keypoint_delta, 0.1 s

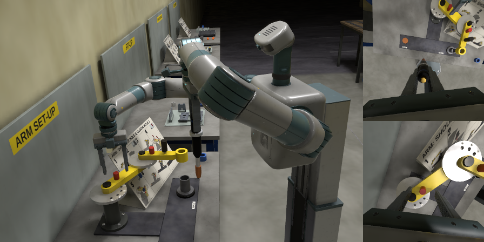R -327 739 1202, 0 100 0, 99 0 16, 78. L 13 489 1044, 0 100 0, -20 0 98, 32. Base. Camera 985, -3 41 91, 100 7 0

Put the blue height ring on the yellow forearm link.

R517457523500501499500500500 L500498500503501487498501513 B500500500
